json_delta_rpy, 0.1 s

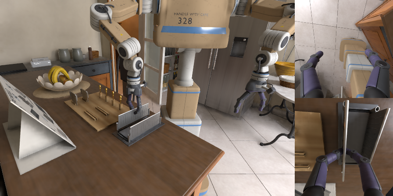R 329 -329 83, 3 2 -100, 73 68 3, 0, tips 0 -7 145, 0 7 146. L 398 203 131, 0 0 -100, 13 -99 0, 113, tips 0 65 146, 0 -65 147. Base. Camera 1036 -315 481, -91 6 -42, 6 100 3

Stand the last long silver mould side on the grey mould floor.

{}
